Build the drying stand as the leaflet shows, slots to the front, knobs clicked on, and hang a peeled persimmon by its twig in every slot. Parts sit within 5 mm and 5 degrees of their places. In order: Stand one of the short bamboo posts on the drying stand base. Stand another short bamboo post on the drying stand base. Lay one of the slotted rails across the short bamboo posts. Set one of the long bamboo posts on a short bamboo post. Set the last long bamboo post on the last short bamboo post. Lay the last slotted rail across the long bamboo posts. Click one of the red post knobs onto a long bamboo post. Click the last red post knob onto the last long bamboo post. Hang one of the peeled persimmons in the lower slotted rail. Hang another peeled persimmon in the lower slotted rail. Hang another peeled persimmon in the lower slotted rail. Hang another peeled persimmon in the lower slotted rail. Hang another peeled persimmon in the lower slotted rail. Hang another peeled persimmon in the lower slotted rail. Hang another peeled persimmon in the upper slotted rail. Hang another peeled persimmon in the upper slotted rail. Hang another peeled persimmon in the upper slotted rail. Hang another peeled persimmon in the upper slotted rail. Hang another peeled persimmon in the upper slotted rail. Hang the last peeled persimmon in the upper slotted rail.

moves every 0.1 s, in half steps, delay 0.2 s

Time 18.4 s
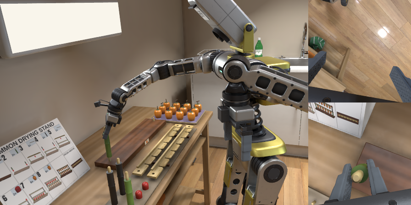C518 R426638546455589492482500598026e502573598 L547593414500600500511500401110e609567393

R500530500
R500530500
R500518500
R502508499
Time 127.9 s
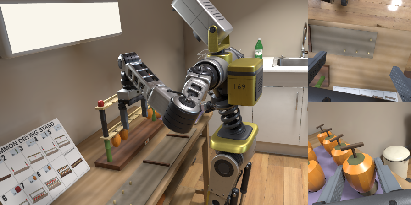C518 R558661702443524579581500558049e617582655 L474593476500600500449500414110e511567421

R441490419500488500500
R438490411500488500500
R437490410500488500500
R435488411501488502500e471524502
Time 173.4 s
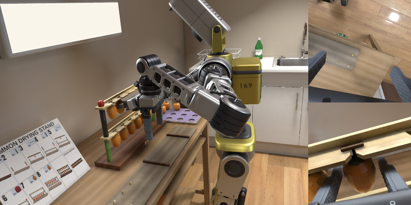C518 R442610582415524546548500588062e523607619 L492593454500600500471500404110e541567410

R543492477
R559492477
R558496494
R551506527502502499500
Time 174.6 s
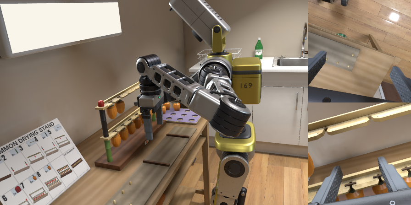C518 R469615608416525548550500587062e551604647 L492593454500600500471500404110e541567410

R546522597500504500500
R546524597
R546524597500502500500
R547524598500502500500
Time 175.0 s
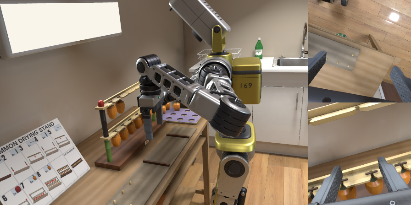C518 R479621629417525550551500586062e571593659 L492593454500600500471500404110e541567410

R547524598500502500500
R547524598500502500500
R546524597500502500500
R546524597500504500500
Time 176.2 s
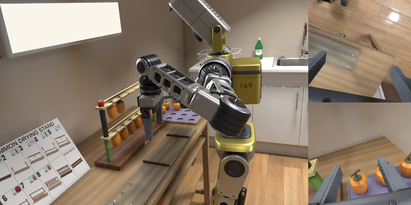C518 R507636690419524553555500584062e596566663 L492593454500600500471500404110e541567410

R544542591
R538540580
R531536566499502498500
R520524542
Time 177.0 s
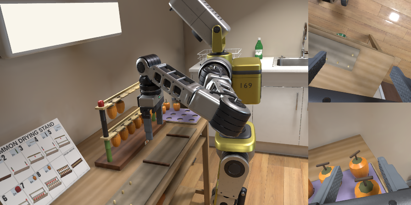C518 R522650720420524555556500583062e592576662 L492593454500600500471500404110e541567410

R503548501
R502556499500502500500e477546494
R500550500e474542493
R498544501
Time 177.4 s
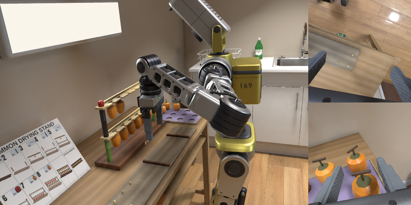C518 R522655720420524555557500582058e591580662 L492593454500600500471500404110e541567410

R500540500
R502524499
hold
R501500502
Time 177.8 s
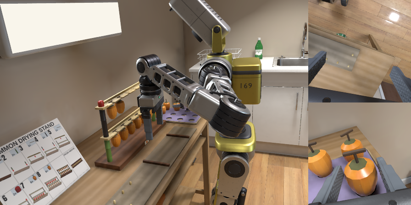C518 R522666720421524556557500582058e585590660 L492593454500600500471500404110e541567410

hold
hold
R500500500500500500497
hold
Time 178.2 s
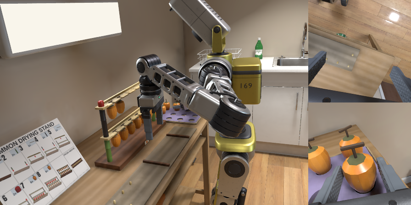C518 R522666720421524556558500582058e585590660 L492593454500600500471500404110e541567410

R500500500500500500497
hold
R499500498500500500497
hold
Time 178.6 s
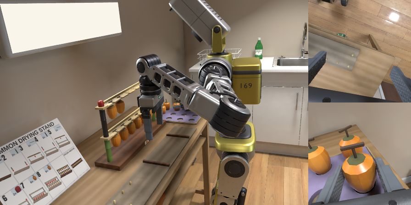C518 R522666720421524556558500582052e585590660 L492593454500600500471500404110e541567410

R499496498500500500497
R497476495
R491454487500500500497
R478452459500498500500
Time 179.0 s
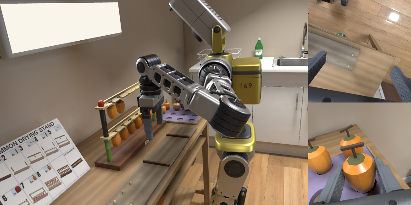C518 R522664720421524556558500582050e586588660 L492593454500600500471500404110e541567410

R467460431500496500497
R458462416500496500500
R454460411500496500500
R453460409501494502497
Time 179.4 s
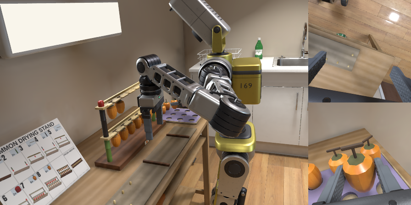C518 R515655707420525555556500583049e591578662 L492593454500600500471500404110e541567410

R455462408501494502500
R455462408
R453460409500496500500
R455462408500494500500
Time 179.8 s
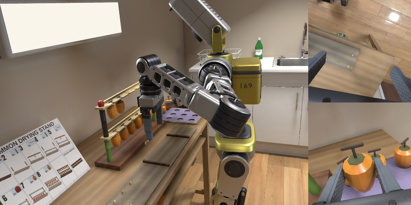C518 R506646687418524552554500584049e592574663 L492593454500600500471500404110e541567410

R455462408500494500500
R455462408500494500500
R453460409
R453460409501496502500
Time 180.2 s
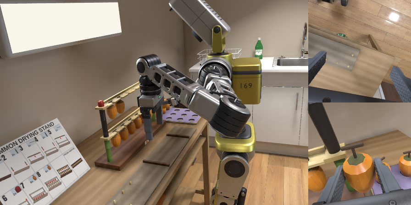C518 R497639669417525550551500586049e591575663 L492593454500600500471500404110e541567410

R456462409501494502500e463530498
R456462409
R453460409500496500500
R455462408500494500500
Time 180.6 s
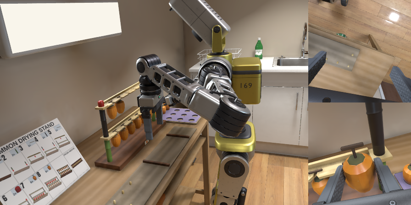C518 R487631650415524547548500587049e585581663 L492593454500600500471500404110e541567410

R455460408
R455460408498496501500
R455462408498494501500
R455462408e413540461
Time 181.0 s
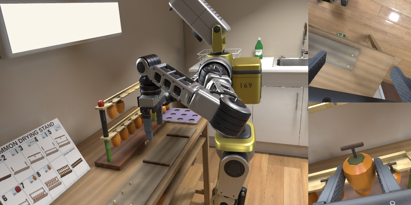C518 R476621627414525544545500589049e568595658 L492593454500600500471500404110e541567410

R455460408501496502500
R455460408501496502500
R458464413500496500500
R464468426500496500500
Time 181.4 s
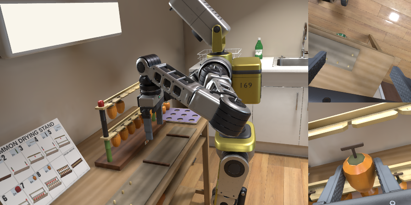C518 R466613607412524541543500590049e549603647 L492593454500600500471500404110e541567410

R471476445500496500500
R485486469
hold
hold
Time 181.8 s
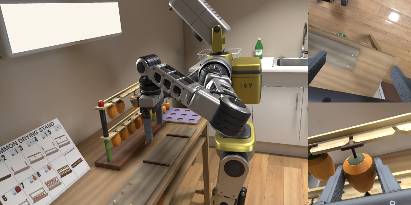C518 R460608594411524539541500591049e538605638 L492593454500600500471500404110e541567410

hold
hold
hold
R484502508500502500500
R468504513
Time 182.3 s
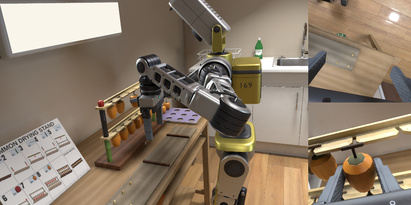C518 R460608594411524539541500591049e538605638 L492593454500600500471500404110e541567410

R463502517
R468502513
R473502513
R478502510
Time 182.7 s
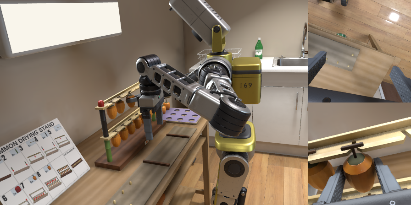C518 R453608598412524540541500591049e536604638 L492593454500600500471500404110e541567410

R487504506
R494506502
hold
R500502500
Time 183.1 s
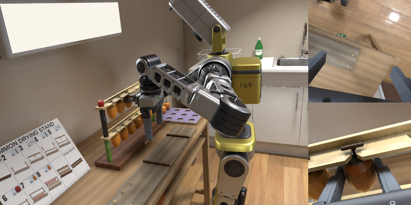C518 R450609599412524540541500591049e536603638 L492593454500600500471500404110e541567410

hold
hold
R500500500500500500513
hold
hold
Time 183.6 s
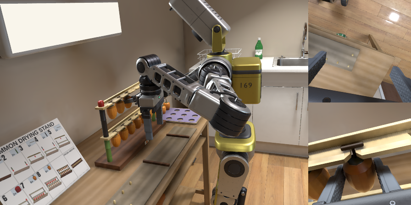C518 R450610599412524540541500591059e536604638 L492593454500600500471500404110e541567410

hold
R505500497
R531496485
R557492478
R562494489
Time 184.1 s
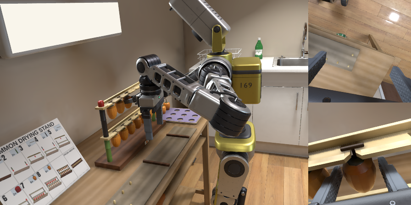C518 R451609599412524540541500591062e536604638 L492593454500600500471500404110e541567410

R555504512500498500500
R545518547500496500500
R540526577500494500500
R540532591500494500500e596452576
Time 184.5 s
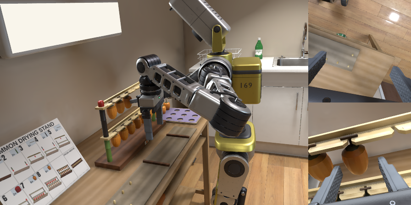C518 R464609598411524539540500592062e545604644 L492593453500600500471500404110e541567410

R539532594500492500500
R540534596500492500500
R540534596500492500500
R540534596500492500500
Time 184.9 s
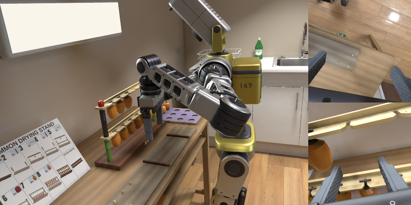C518 R471615615409524535536500593062e561596656 L492593454500600500471500404110e541567410

R540534596500492500500
R540534596500494500500
R540534596500494500500
R540534596500492500500
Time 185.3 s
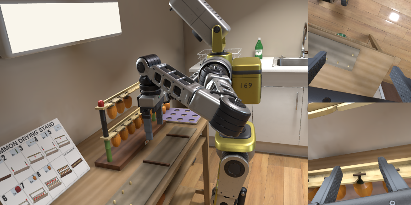C518 R480623636407524529530500595062e582582663 L492593454500600500471500404110e541567410

R541534597500492500500
R541534597500492500500
R540534596499492498500
R533538595499492498500
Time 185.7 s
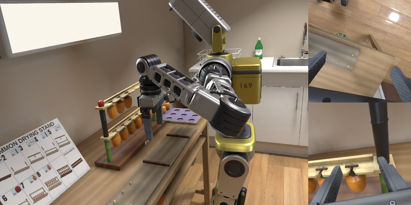C518 R489630657406524524525500597062e592571663 L492593454500600500471500404110e541567410

R520542594500492500500
R496552586500492500500
R471558573500492500500
R455550553498494501500
